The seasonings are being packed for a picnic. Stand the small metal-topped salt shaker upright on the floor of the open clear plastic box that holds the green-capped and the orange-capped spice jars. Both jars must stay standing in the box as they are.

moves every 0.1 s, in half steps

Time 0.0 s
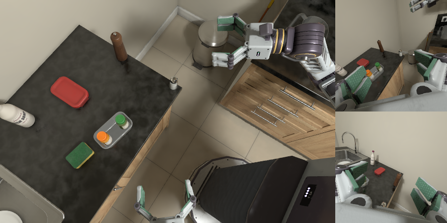C573 R538640346405528516518504598112e662696350 L505661246490539591599493514112e537711129

R502498498500500500460 L502498498
R496504501500500498460
R489514504501500494460
R481534506499498488469
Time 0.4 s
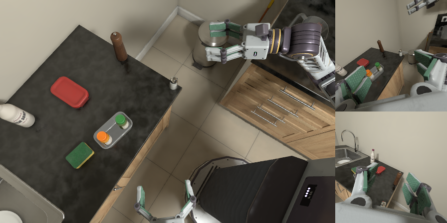C573 R536643346406531516518504598064e661696350 L505661246490539591599493514112e537711129

R479558507498496480500
R481576506498496472500
R485584507497496468500
R487586507497496466500
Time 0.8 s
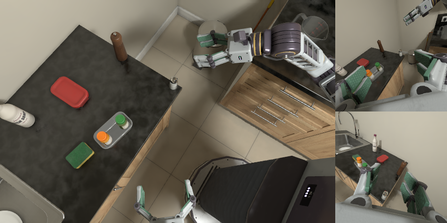C573 R532657348413547513516503599064e660693352 L505661246490539591599493514112e537711129

R489586504499496465500
R490582502499494465500e473496506
R490582502496494464500e464500504
R488584502496496464500e458500503
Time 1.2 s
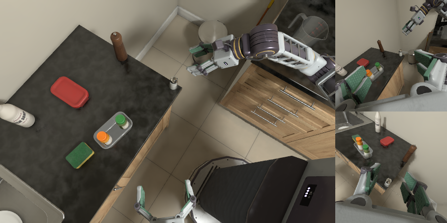C573 R529678349429570508512501599064e656692353 L505661246490539591599493514112e537711129

R488584502497496466500e457500501
R486588503497496466500e454504497
R484590503499494465500e450506494
R482586504498496470500
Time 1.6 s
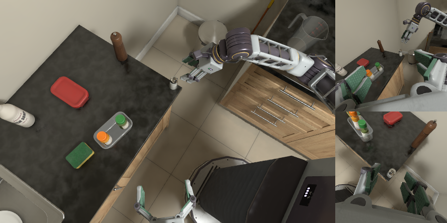C573 R526695350446584505509500600064e647692353 L505661246490539591599493514112e537711129

R482580502499498476500
R484562501499498486500
R488542501
R494520499
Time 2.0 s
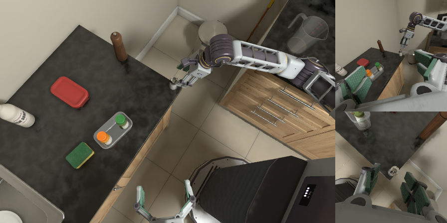C573 R522710351456590503508500600064e642694351 L505662246490539591599493514112e537711129

R500506498 L504496499
hold
hold
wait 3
R504494499
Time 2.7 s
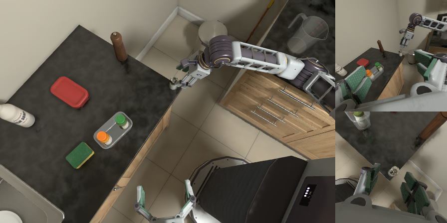C573 R522710351456590503508500600064e642695351 L505661246490539591599493514112e537711129

hold
hold
hold
R497508505
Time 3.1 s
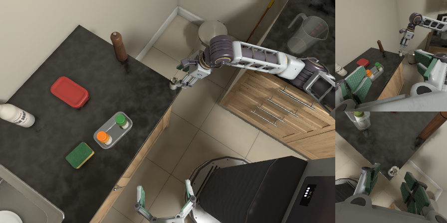C573 R522710351456590503508500600064e642695351 L505661246490539591599493514112e537711129

R490522510
R481540514
R477548515500502502500
R478546511
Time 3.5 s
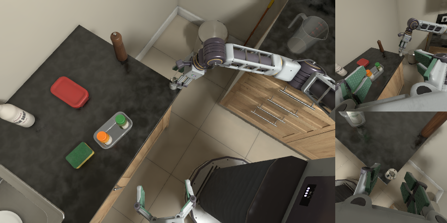C573 R517719354456590503508500600064e640696350 L505661246490539591599493514112e537711129

R483538508
R488526502
R492516500
R498506498
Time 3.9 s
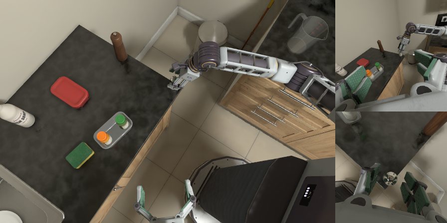C573 R514725355455589504508500600064e638698348 L505661246490539591599493514112e537711129

R502500500
hold
hold
R502498500500500500460
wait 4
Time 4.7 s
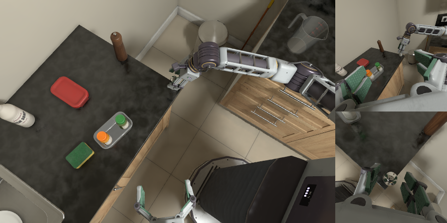C573 R515725355455589504508500600064e639698348 L505661246490539591599493514112e537711129

hold
R502496500
hold
hold
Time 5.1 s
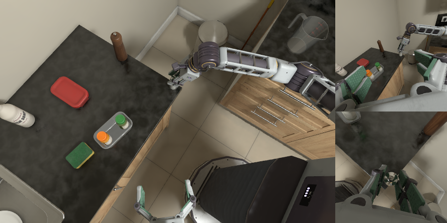C573 R515725355456589504508500600032e638698348 L505661246490539591599493514112e537711129

hold
R502488498
R499472496
R494446491500496500500e476492501
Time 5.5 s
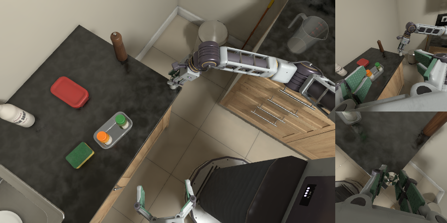C573 R515724355456589504508500600032e638698349 L505661246490539591599493514112e537711129

R484424481500492500500e461486500
R469412468500484502500
R454414455500476502500
R441424443500468500500
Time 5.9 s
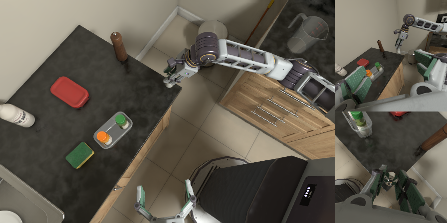C573 R508707349455589499497500600032e628693349 L505661246490539591599493514112e537711129

R433434434500466500500
R428444429500464502500
R427452426500462502500e407470467
R425460424500462502500
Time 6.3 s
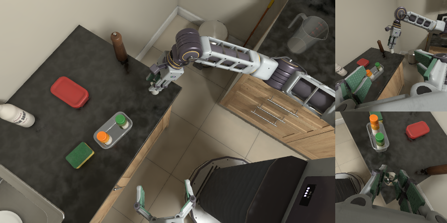C573 R495697337457590489475500597032e609686345 L505661246490539591599493514112e537711129

R422470422500462502500
R421476425500464502500
R422482422498464502500
R423486424499466504500
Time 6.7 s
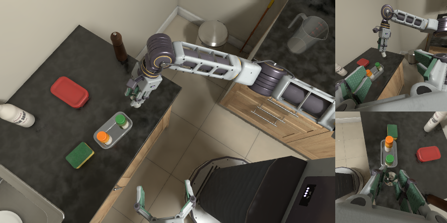C573 R475691319463590476446501584032e591677335 L505661246490539591599493514112e537711129

R428494429501470504500
R435498434500474502500
R443502443500478502500
R449506452500484502500
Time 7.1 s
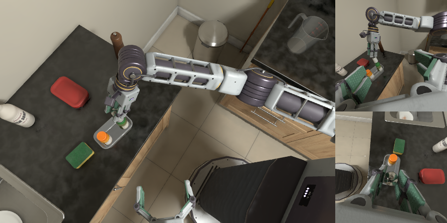C573 R461691305468589468430501572032e577667321 L505661245490539591599493514112e537711129

R459508460500490502500
R471508469
R484506483
R497502495
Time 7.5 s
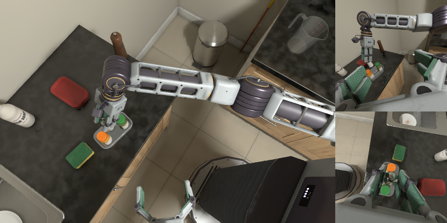C573 R453693298470590467427500568032e570660311 L505661245490539591599493514112e537711129

hold
hold
hold
hold
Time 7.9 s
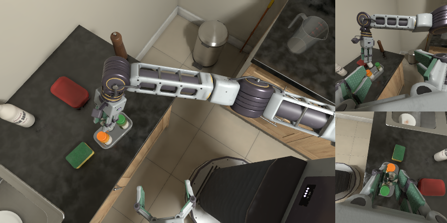C573 R453693298469589467427500568032e570660311 L505661246490539591599493514112e537711129

hold
R508496500
hold
R507496503
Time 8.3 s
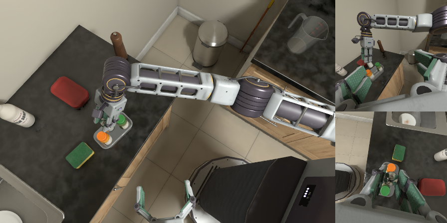C573 R453693298469589467427500568032e571660312 L505661246490539591599493514112e537711129

hold
hold
R507504505
R508514509
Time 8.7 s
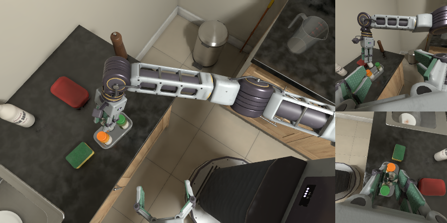C573 R453694299469589468427500568032e571660312 L505661245490539591599493514112e537711129

R508524509498500500500
R507530505
R507536503
R506544499
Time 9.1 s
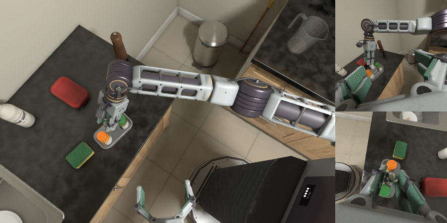C573 R453702300469589467427500568032e572664312 L505661246490539591599493514112e537711129

R506548499e499522484
R504548499
R504548499
R504544501500500502500
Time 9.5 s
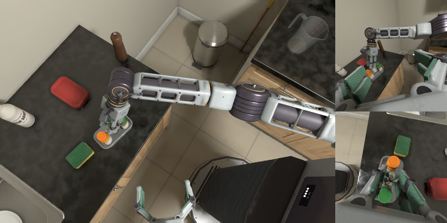C573 R453713300469589467427500568032e572669310 L505661246490539591599493514112e537711129

R506542501
R506538501
R506530499
R506524499
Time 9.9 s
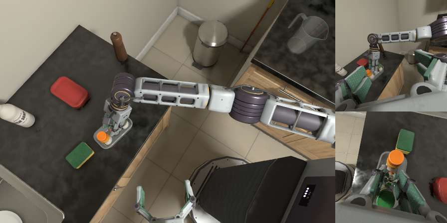C573 R453721300469589466427500568032e572672310 L505661246490539591599493514112e537711129

R506514499
R506510501
R506506501
R506504501
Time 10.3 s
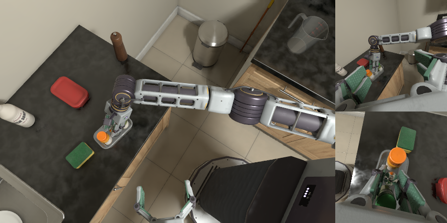C573 R453723299469589467427500568032e572673309 L505661246490539591599493514112e537711129

R506504501
hold
hold
R506500501500500500518
R506496501
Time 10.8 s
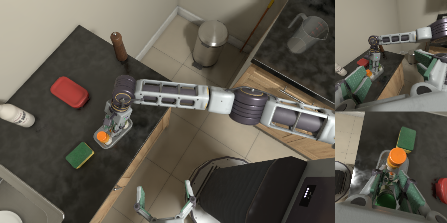C573 R453723299469589467427500568032e572673309 L505661245490539591599493514112e537711129

hold
R506490501
R506480501
R506466499
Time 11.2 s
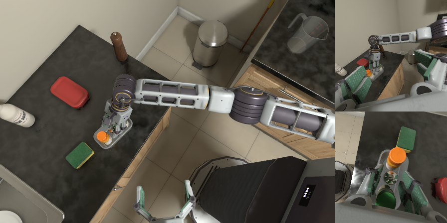C573 R453723300469589467427500568050e573673310 L505661246490539591599493514112e537711129

R504446499
R506432501
R513414501
R520406500
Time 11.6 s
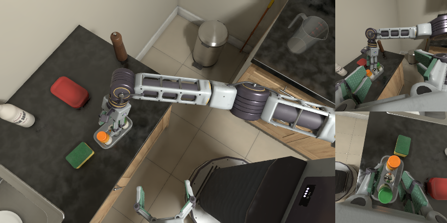C573 R454710300469589467427500568050e573669313 L505661245490539591599493514112e537711129

R535416499e512496526
R549438498e519516531
R558452496
R566454494
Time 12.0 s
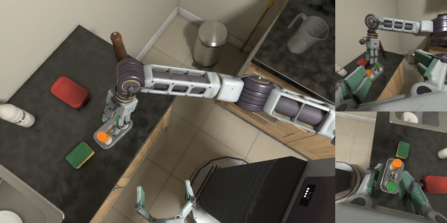C573 R462695299468589467427499568050e578672321 L505661246490539592599493514112e537711129

R572456493
R562464493
R544476495
R522490497
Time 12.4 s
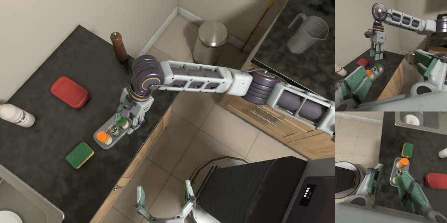C573 R474688297468589467427499568050e585677328 L505661246490539592599493514112e537711129

R510496500 L502498500
hold
hold
hold
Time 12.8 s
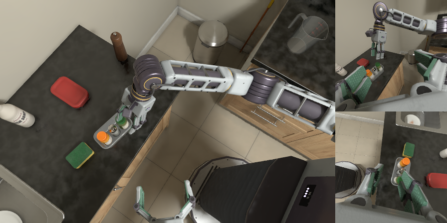C573 R474688297469589467427500568050e585677328 L505662245490539591599493514112e537711129

hold
hold
hold
hold
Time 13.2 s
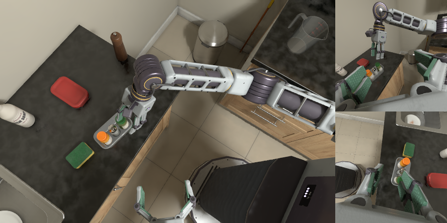C573 R475688297469589467427500568050e585677328 L505661246490539591599493514112e537711129

hold
hold
hold
hold
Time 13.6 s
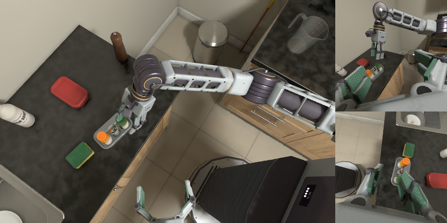C573 R475688297469589467427500568050e585677328 L505661245490539591599493514112e537711129

done
